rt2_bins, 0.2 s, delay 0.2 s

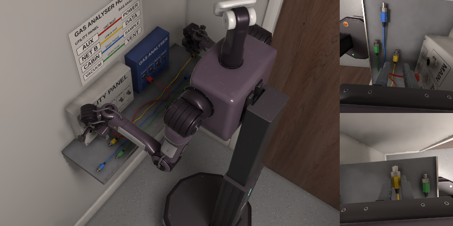R 475 -457 43, 1 -24 -97, -100 -1 0, 17. L 461 261 126, 0 -20 -98, 100 2 0, 28. Base. Camera -293 791 1531, 35 -47 -81, -79 -61 1

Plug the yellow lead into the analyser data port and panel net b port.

0 128 124 132 128 128 128 255 128 122 132 139 128 126 190 128 128 128
